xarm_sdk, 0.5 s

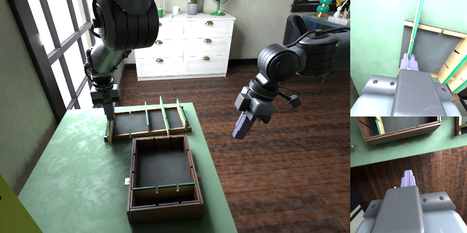R 125 29 148, 0 26 -97, 100 0 0, 0. L 392 430 56, 0 0 -100, 7 -100 0, 4. Camera -300 254 518, 82 -9 -57, -11 -99 0
right.set_servo_cartesian([125.3, 29.3, 148.4, -179.9, -14.8, 90.1])
right.set_gripper_position(0)
left.set_servo_cartesian([392.2, 429.7, 55.9, 179.9, 0.1, 4.1])
left.set_gripper_position(39)

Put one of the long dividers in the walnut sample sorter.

right.set_servo_cartesian([125.2, 29.3, 148.2, -179.8, -14.8, 90.0])
left.set_servo_cartesian([392.7, 429.5, 75.4, 179.9, 0.1, 4.1])
left.set_gripper_position(0)
